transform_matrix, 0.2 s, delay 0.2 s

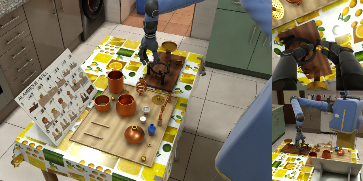R 817 -169 109, 0 0 -100, 100 1 0, 25, tips 0 -25 176, 15 22 177, -15 24 178. Base. Camera -27 792 1046, 52 -53 -67, -71 -71 0
matrix: -0.010 1.000 -0.001 0.817 1.000 0.010 -0.002 -0.169 -0.002 -0.001 -1.000 0.109; gripper: 0.025; thumb: 0.000 -0.025 0.176; index: 0.015 0.022 0.177; middle: -0.015 0.024 0.178
base: 0.000 0.000 0.000

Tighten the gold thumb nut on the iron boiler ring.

matrix: -0.062 0.998 -0.002 0.818 0.998 0.062 0.000 -0.169 0.000 -0.002 -1.000 0.109; gripper: 0.031; thumb: 0.000 -0.029 0.177; index: 0.015 0.024 0.177; middle: -0.015 0.025 0.178
